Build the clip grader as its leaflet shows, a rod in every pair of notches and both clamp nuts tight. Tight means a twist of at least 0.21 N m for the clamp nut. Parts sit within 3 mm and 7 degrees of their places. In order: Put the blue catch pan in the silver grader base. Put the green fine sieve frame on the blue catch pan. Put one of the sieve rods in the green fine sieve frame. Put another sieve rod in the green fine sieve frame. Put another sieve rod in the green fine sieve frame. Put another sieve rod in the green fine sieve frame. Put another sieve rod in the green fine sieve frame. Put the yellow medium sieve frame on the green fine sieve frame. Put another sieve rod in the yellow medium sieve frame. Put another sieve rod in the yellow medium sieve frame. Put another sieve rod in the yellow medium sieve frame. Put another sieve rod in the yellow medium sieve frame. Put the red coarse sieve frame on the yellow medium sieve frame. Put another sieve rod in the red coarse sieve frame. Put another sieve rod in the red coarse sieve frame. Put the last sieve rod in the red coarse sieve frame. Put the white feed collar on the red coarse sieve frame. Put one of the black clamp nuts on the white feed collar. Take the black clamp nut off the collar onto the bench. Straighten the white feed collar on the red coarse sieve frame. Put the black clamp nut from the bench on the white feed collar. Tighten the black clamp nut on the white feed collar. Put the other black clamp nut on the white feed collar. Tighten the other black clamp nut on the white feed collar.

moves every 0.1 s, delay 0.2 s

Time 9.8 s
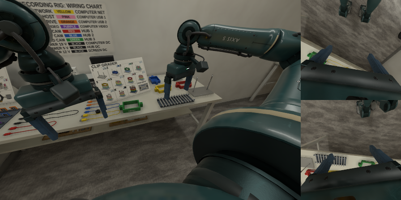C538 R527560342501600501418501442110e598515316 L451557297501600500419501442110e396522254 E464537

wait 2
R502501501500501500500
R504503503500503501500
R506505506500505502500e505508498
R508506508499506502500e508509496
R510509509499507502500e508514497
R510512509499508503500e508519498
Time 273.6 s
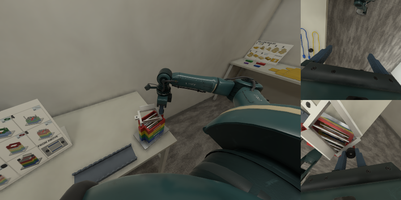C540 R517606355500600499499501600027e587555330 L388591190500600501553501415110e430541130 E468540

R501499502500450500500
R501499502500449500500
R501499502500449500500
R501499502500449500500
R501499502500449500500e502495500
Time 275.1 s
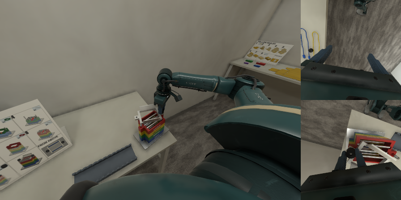C540 R514606353501600501451502413027e587553330 L388591190500600501553501415110e430541130 E468540

R499499501500501500510
hold
R500500500
R500500500500502500500
R500500500500520500500
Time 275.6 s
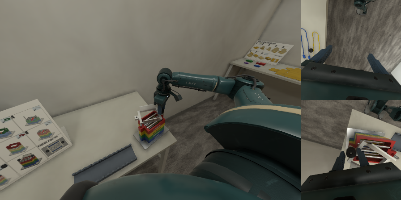C540 R514606353501600501450502413037e587553330 L388591190500600501553501415110e430541130 E468540

R500500500500540500500
R500500500500550500500
R500501500500551500500
R500501500500552501500e500497500
R500500500500552501500
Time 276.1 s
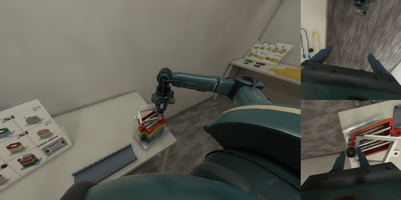C540 R514606354501600501407502465037e587554330 L388591190500600501553501415110e430541130 E468540

R500499500500552500500
R501500500500553500500
R500501500500553500500
R500500500500552500500
R500500500500552500500
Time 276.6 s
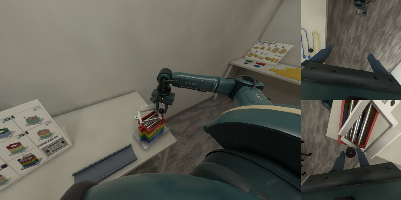C540 R515606355501600500419501559037e587554330 L388591190500600501553501415110e430541130 E468540

R500500500500551500500
R500500500500552500500
R500500500500552500500
R500500500500552500500
R500500500500551500500
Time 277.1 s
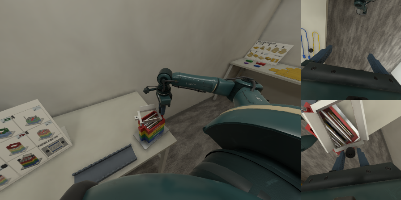C540 R517606355500600499504501600037e587555329 L388591190500600501553501415110e430541130 E468540

R500500500500551500500
R500500500500552500500e501498500
R499500501500552500500
R500500501500552500500
R500500500500552500500
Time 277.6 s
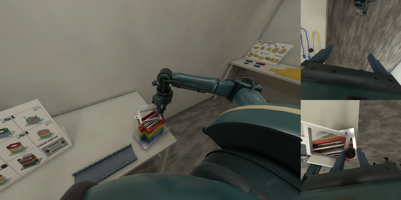C540 R518606353499600499585501553037e587555329 L388591190500600501553501415110e430541130 E468540

R500500499500552500500
R500500499500552500500
R500500500500552500500
R500500500500552500500
R500500500500552500500
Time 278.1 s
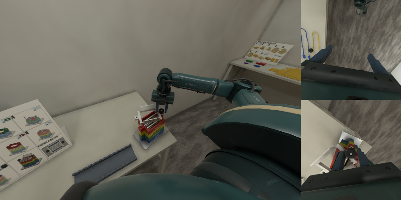C540 R516606352498600500587502450037e587557329 L388591190500600501553501415110e430541130 E468540

R500500500500552500500
R500500500500549500500
R500500500500533500500
hold
hold
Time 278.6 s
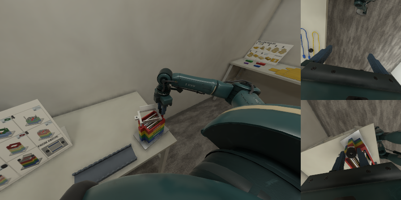C540 R515606352499600502528502404037e587558329 L388591190500600501553501415110e430541130 E468540

R500500500500500500500
hold
R500500500500500500487
hold
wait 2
R500500501500497500500
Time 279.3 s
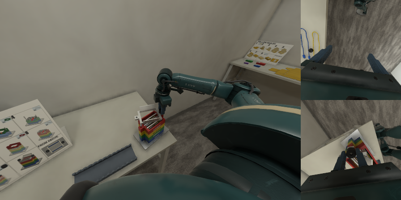C540 R515606352499600501526501403027e587558329 L388591190500600501553501415110e430541130 E468540

R500500501500480500496e501495501
R500500501500460500500
R500500501500450500500
R500500501500449500500
R500500501500448500500
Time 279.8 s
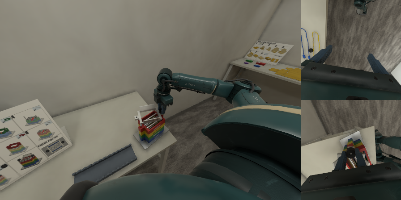C540 R516606352499600501562501421027e587557329 L388591190500600501553501415110e430541130 E468540

R500500501500448500500
R500500501500448500500
R500500501500449500500
R500500501500448500500
R501500501500447500500
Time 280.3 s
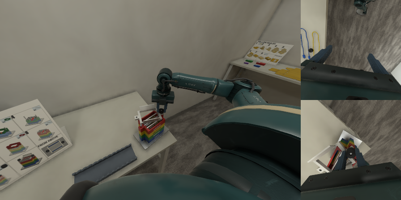C540 R517606352499600499600501507027e587556329 L388591190500600501553501415110e430541130 E468540

R501500501500447500500
R501500501500448500500
R501500501500448500500
R501500502500448500500e501493501
R501500502500448500500
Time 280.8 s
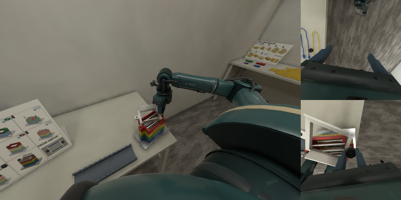C540 R517606354500600499550501587027e587556330 L388591190500600501553501415110e430541130 E468540

R501500502500449500500
R501500502500447500500
R500500502500448500500
R500500502500448500500
R500500502500448500500
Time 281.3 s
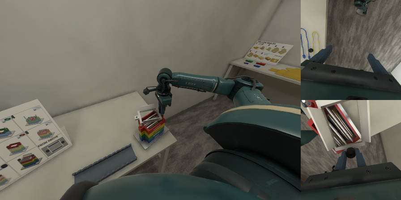C540 R516606355501600499446501584027e587554330 L388591190500600501553501415110e430541130 E468540

R500500502500448500500
R500500502500448500500
R500500502500448500500
R500500502500448500500
R500500502500448500500
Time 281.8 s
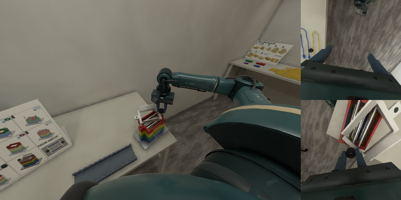C540 R515606354501600500401501512027e587553330 L388591190500600501553501415110e430541130 E468540

R500500502500448500500
R500500502500448500500
R500499502500450500500
R500499502500468500500
hold
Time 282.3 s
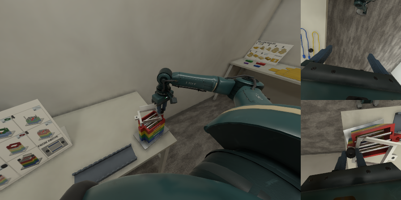C540 R514606353501600501434501425027e587553330 L388591190500600501553501415110e430541130 E468540

R499500502501498501500
hold
hold
R500500502500500500514
R500500502500500500510
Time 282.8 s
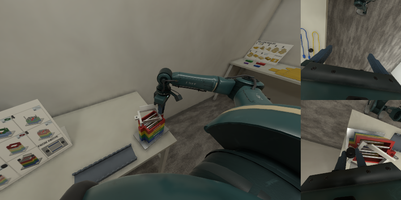C540 R514606353500600501451501413027e587553330 L388591190499600501553501415110e430541130 E468540

hold
hold
R499499499500503500500
R500500499500520500500
R500500499500540500500e501497500
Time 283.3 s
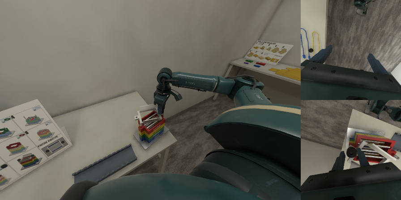C540 R514606353501600501446501416037e587553330 L388591190500600501553501415110e430541130 E468540

R501500500500550500500
R500500500500551500500
R500501500500552500500
R500500500500552500500
R500500500500552500500
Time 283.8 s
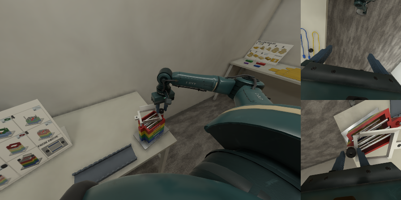C540 R515606354501600500400501493037e587553330 L388591190500600501553501415110e430541130 E468540

R500500500500552500500
R500500500500552500500
R500500500500552500500
R500500500500552500500
R500500500500552500500
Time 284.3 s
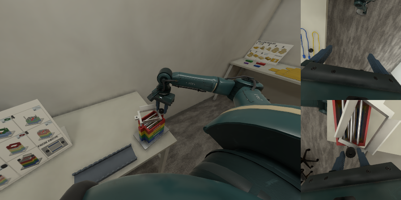C540 R516606355501600499432502573037e587554330 L388591190500600501553501415110e430541130 E468540

R500500500500552500500
R500499500500552500500e501498500
R500500500500552500500
R500500501501552500500
R500500500500552500500
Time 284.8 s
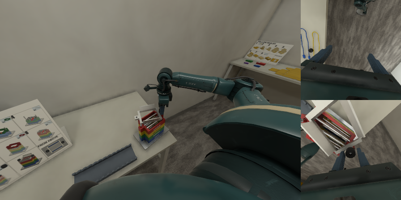C540 R517606355500600498523502597037e587554330 L388591190500600501553501415110e430541130 E468540

R500500500500552500500
R500500500500552500500
R500500500500552500500
R500500500500552500500
R499500500500552500500
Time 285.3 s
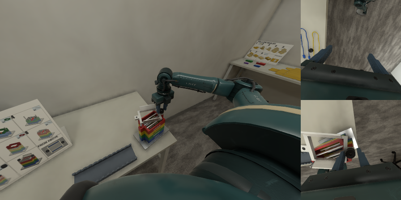C540 R518606353499600499594501535037e587556329 L388591190500600501553501415110e430541130 E468540

R500500500500552500500
R500500499500552500500e501498500
R500500499500553500500
R500500500500552500500
R500501500500552500500
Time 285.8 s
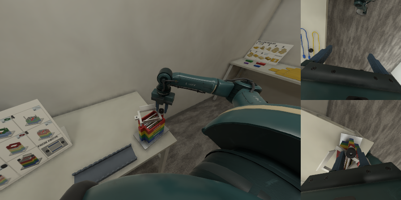C540 R516606352499600501581502442037e587556329 L388591190500600501553501415110e430541130 E468540

R500500500500549500500
R500500500500533500500
hold
hold
hold
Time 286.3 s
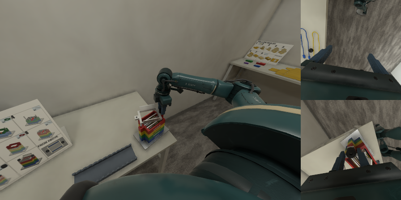C540 R515606352499600502526502404037e587557329 L388591190500600501553501415110e430541130 E468540

R500500500500500500487
hold
hold
hold
R500500501500490500500
R500500501500470500496
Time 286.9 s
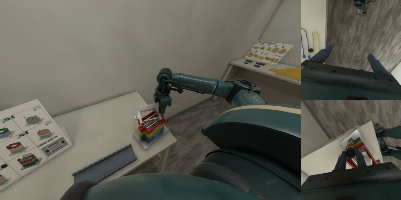C540 R515606352500600501526502404027e587557329 L388591190500600501553501415110e430541130 E468540

R500500501500454500500
R500500501500449500500
R500500501500447500500
R500500501500447500500
R501500501500448500500
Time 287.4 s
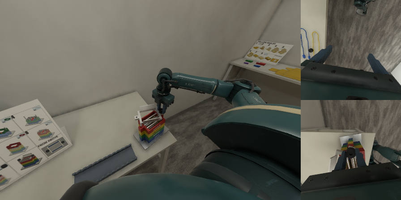C540 R516606352499600501582501442027e587557329 L388591190500600501553501415110e430541130 E468540

R500500501500448500500
R500499501500448500500e500495501
R500500501500448500500
R500500501500447500500
R500500501500447500500
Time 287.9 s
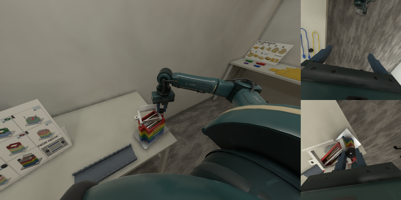C540 R517606353499600499593501536027e587555329 L388591190500600501553501415110e430541130 E468540

R500500501500447500500
R500500501500448500500
R500500501500448500500
R500500501500447500500
R500500501500448500500
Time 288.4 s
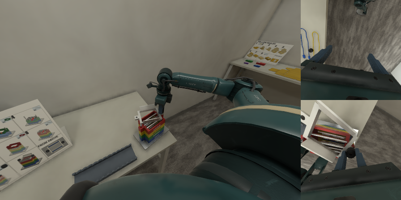C540 R517606354500600498512502599027e587555330 L388591190500600501553501415110e430541130 E468540

R500500501500448500500
R500500501500447500500
R500500502500447500500e501494501
R500500502500448500500
R500500501501449500500
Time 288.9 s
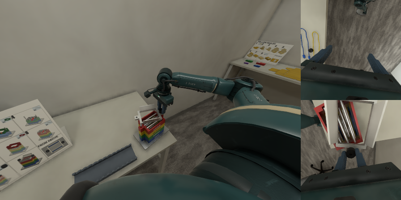C540 R516606355501600499430502572027e587554330 L388591190500600501553501415110e430541130 E468540

R500500501501448500500
R500500501500447500500
R500500501500447500500
R500500501500448500500
R500500501500448500500
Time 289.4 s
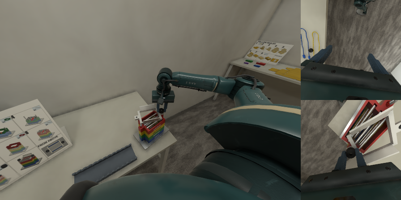C540 R514606354501600501402501482027e587553330 L388591190500600501553501415110e430541130 E468540

R500500501500448500500
R500500501500458500500
R500500501500479500500
R500500501500494500500
hold
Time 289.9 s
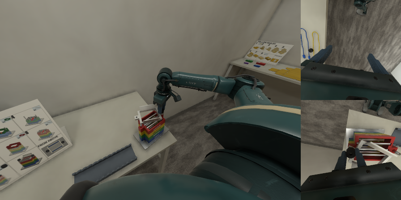C540 R514606353500600501450501414027e587553330 L388591190500600501553501415110e430541130 E468540

hold
R500500501500500500514
R500500501500500500510
R500500501500501500500
hold
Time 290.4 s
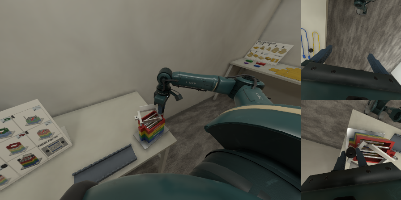C540 R514606353500600501452501412037e587553330 L388591190500600501553501415110e430541130 E468540

R500500499500510500500
R500500499500530500500
R500500500500546500500
R500500500500551500500
R500500500500551500500
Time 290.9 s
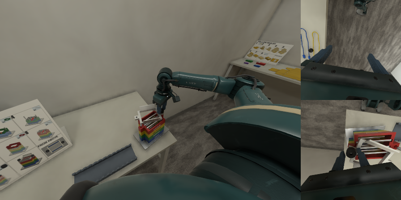C540 R514606353501600501421502439037e587553330 L388591190500600501553501415110e430541130 E468540

R500500500500552500500e501498500
R500500500500553500500
R500500500500552500500
R500500500500552500500
R500500500500552500500
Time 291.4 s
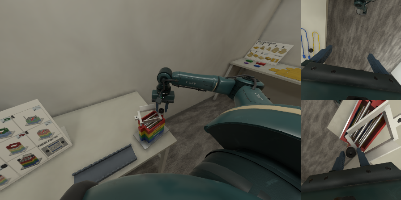C540 R515606355502600500405502531037e587553330 L388591190500600501553501415110e430541130 E468540

R500500500500552500500
R500500500500552500500
R500500500500552500500
R500500500500553500500
R500500500500552500500
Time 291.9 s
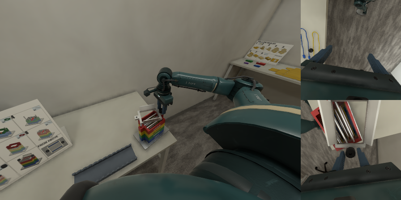C540 R517606355501600498473502596037e587554330 L388591190500600501553501415110e430541130 E468540

R500500501501552500500
R500500501501552500500e501498500
R500500499500553500500
R500500499500552500500
R500500500500552500500
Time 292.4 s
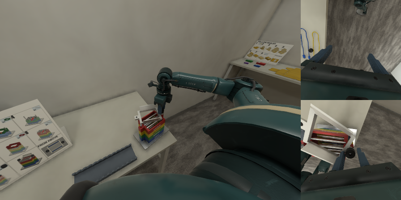C540 R518605354499600499565501576037e587555330 L388591190500600501553501415110e430541130 E468540

R500500500500552500500
R500500500500552500500
R499500500500552500500
R499500500500552500500
R500500500500552500500
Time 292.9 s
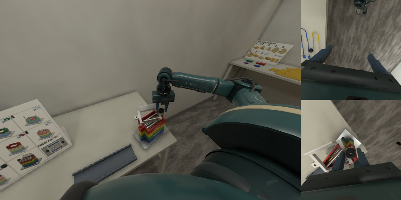C540 R517605352499600500598501479037e587556329 L388591190500600501553501415110e430541130 E468540

R501500500500552500500
R500500500500552500500e501498500
R500500500500553500500
R500500500500542500500
R500500500500521500500
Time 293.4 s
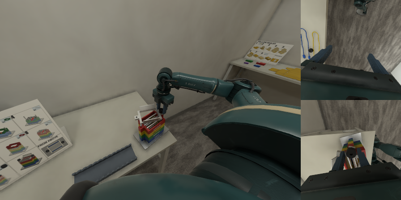C540 R515605352499600501545502410037e587556329 L388591190500600501553501415110e430541130 E468540

R500500500
hold
hold
R500500500500500500487
hold
hold
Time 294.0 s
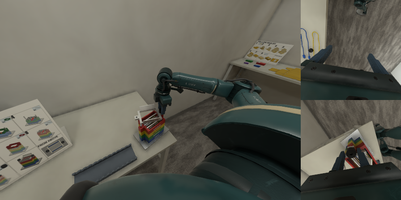C540 R515606352499600502527502404031e587557329 L388591190500600501553501415110e430541130 E468540

hold
R500500501500490500500
R500500501500470500496
R500500501500454500500
R500500501500449500500
